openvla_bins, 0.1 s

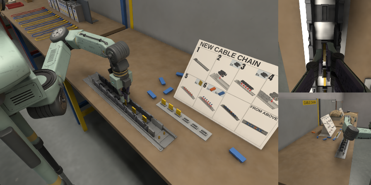R -71 27 844, 4 74 67, 75 -47 47, 4. Base. Camera 643, -4 -74 -67

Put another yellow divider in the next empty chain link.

128 130 130 128 128 128 0 128 128 128
